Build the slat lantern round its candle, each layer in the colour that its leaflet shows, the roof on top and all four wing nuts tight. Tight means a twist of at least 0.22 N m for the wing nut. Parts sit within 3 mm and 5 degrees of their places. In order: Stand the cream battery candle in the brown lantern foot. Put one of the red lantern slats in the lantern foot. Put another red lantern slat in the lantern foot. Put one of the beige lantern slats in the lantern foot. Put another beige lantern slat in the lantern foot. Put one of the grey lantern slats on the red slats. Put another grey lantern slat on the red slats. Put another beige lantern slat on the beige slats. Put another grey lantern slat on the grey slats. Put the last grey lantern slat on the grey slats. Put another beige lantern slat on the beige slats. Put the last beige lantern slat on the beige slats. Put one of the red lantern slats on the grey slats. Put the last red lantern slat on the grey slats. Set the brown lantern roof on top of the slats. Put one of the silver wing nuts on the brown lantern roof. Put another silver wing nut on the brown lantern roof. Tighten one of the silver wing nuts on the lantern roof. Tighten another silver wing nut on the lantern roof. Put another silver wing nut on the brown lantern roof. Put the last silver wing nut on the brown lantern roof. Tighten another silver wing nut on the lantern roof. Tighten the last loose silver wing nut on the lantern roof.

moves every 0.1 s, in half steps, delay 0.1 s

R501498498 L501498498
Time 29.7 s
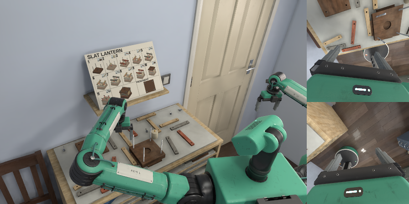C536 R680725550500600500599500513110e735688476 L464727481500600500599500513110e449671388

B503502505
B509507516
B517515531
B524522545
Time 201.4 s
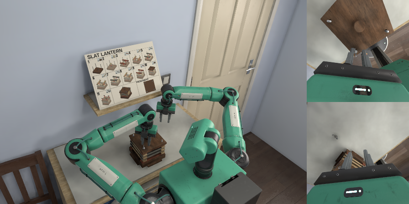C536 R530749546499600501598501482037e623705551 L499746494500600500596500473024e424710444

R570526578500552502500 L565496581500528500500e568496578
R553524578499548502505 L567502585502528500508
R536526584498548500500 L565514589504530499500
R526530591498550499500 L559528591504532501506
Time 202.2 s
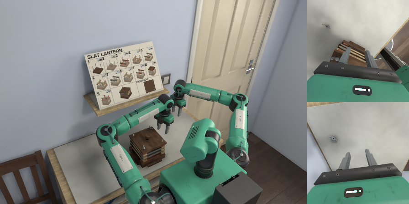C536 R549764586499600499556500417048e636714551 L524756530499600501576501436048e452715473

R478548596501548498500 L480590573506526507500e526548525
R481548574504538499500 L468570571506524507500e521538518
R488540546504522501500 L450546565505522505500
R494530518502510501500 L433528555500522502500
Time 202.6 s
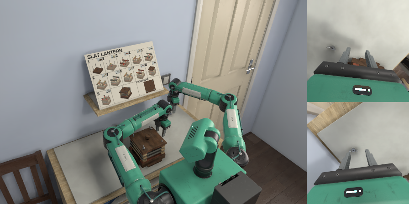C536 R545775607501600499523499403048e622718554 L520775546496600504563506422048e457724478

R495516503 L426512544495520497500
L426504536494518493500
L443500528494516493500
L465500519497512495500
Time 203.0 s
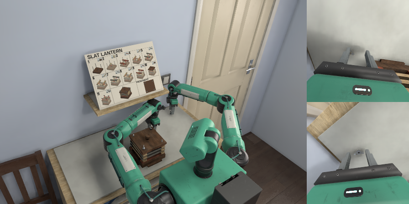C536 R545779610500600500518500402048e620720555 L505780558498600502550502413048e456729478

L486500510500506498500
hold
hold
hold
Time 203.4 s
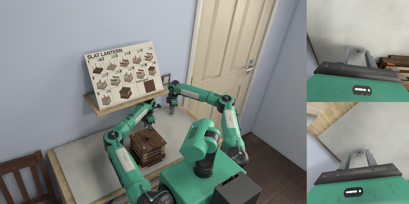C536 R544779610500600500518500402048e620720555 L501780561500600500545500411048e457730478

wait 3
R499496496 L499498496
R497496495
hold
hold
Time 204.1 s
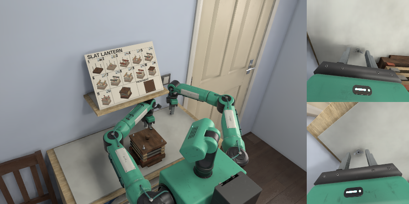C536 R544779610500600500518500402048e620720555 L501780561500600500545500411048e457730478

R501498498
R501500498 L499498496
R497506497 L496504493500498500500
R494514493 L493510489500496500500
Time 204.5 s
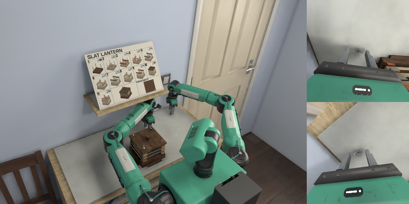C536 R544779610500600500518500402048e620720555 L501780561500600500545500411048e457730478

R496518493 L494514491500496500500
R499516494 L499512494e502500501
R499508496 L501506496500498500500e505498503
hold
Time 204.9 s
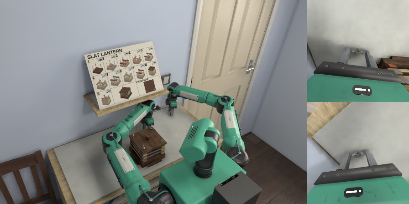C536 R543784609500600500518500402048e620722555 L500783559500600500547500412048e455730477

hold
R500498498500500500460 L500498498500500500460
R500498498500500500460 L500498498500500500460
R501498498500500500460 L499498496500500500460
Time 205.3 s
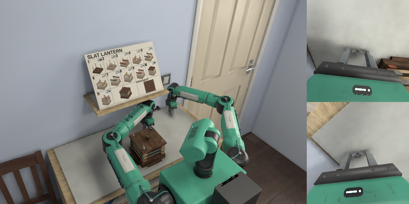C536 R543784609500600500518500402040e620722555 L500783559500600500548500412048e455730477

R501496496 L499498496
hold
L500498498500500500462
R500498498
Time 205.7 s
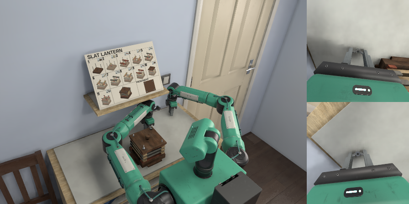C536 R543784609500600500518500402033e620722555 L500783559500600499548500412033e455730477

hold
hold
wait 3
R501482494 L497488495502498500500
R503468485500496500500 L490480492502492500500
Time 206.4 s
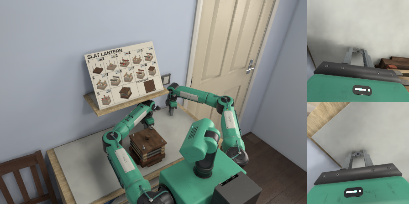C536 R543784609500600500518500402033e620722555 L500783560500600499548499412033e456730477

R508460463500484500500 L474480486500478498500
R514460439500470500500 L460486479500460498500
R521456415500458500500 L441490469499446496500
R524452395500448502500e564478483 L429494459499438496500
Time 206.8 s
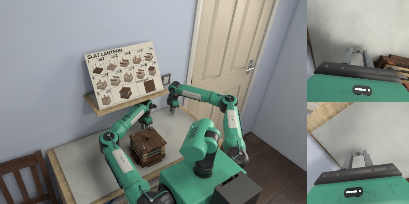C536 R545777602500600500530500405033e626719554 L494780557501600500562499422033e451729474

R521454390500446502500 L425498452497436497500
R516456393499448502500 L428500449497440497500e444502454
R507460400498450500500 L430502447498446499500e445498449
R495462402500452500500 L431500442498448499500e446500447
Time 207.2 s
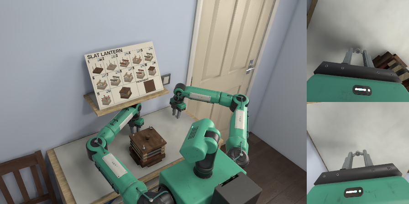C536 R550767580498600501565502424033e640715550 L479779548504600500591497459033e437730464

R485462403500454500500 L436500437498450499500e447502441
R477464403500452498500 L439500434500450500500
R468466401499450496500 L442500430504450501500
R460468401499450496500 L447500424507450502500
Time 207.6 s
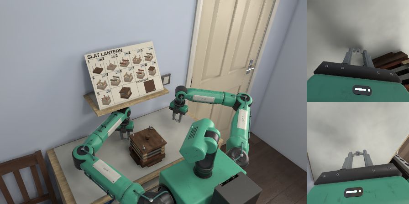C536 R547759559498600501588502452033e641712549 L464780535504600501600496497033e424729449

R455468396499448496500 L457496416511448504500
R450466393500444498500e432468506 L473488412515448505500e454490404
R445466392500442498500e425464504 L491468420514456505500
R444466394498444500500e416470502 L511446436509466504500
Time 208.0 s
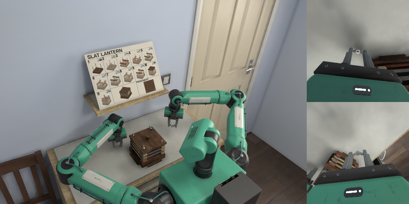C536 R537752537500600501600500490033e629706550 L455779517499599511593497536033e412729429

R445468400498446500500e416474500 L531430458503478503500
R452472409498450500500e417478495 L547420481496490501500
R462482425498460500500e431484494 L558414501490498500500
R472492445498472500500 L563414514487504499500
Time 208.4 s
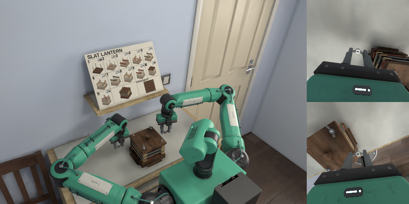C536 R525746515501600501595499532033e611699549 L460765507495599514585498552033e411721424

R487504470500486502500 L566420527486508495500
R498514490500496502500 L564430534486510495500
R501512498 L555448532488510495500
L541468527493510496500
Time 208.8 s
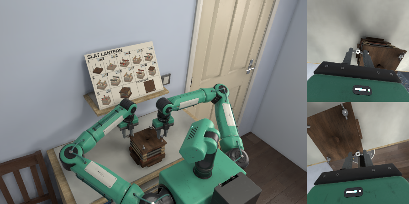C536 R521746507500600501590500544033e603698549 L472750511497600505587500549033e420711438

R500498498500500500500 L520494516497506497500
L507510504500502498500
L502512500
hold
